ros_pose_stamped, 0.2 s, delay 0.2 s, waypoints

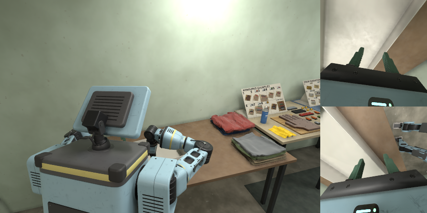R 399 -71 191, 4 5 -100, -99 -15 -5, 56. L 553 239 192, 1 -4 -100, 67 75 -2, 55. Base. Camera -338 -398 906, 87 29 -40, 28 -96 -9
right_pose: {position: {x: 0.3994, y: -0.0715, z: 0.1905}, orientation: {x: -0.758, y: 0.651, z: 0.001, w: 0.033}}
right_gripper: {position: 0.0558}
left_pose: {position: {x: 0.5534, y: 0.2388, z: 0.1919}, orientation: {x: 0.356, y: 0.934, z: -0.015, w: 0.012}}
left_gripper: {position: 0.0553}
base: {forward: 0.0000, left: 0.0000, turn_left: 0.000}

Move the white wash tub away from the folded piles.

right_pose: {position: {x: 0.4176, y: -0.1299, z: 0.2102}, orientation: {x: -0.667, y: 0.744, z: 0.009, w: 0.039}}
right_gripper: {position: 0.0658}
left_pose: {position: {x: 0.4902, y: 0.2573, z: 0.2220}, orientation: {x: 0.283, y: 0.959, z: -0.013, w: 0.024}}
left_gripper: {position: 0.0653}
base: {forward: 0.0002, left: -0.0004, turn_left: 0.001}
